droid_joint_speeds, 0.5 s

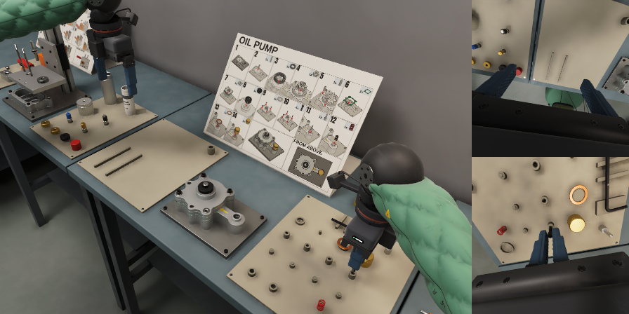R joints 84 57 -77 112 -91 98 -36, 720 -298 841, 0 0 -100, 100 0 0, 9. L joints 98 62 -79 110 100 -106 50, 699 360 983, -1 0 -100, 0 -100 0, 110. Torso joints 458. Base. Camera 251 -380 1388, 62 50 -61, 64 -77 3

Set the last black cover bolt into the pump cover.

[0.09, -0.06, 0.06, 0.00, 0.09, 0.11, 0.07, 0.93, 0.00, 0.00, 0.00, 0.00, 0.00, 0.00, 0.00, 0.00, 0.000, 0.000, 0.000, 0.000]
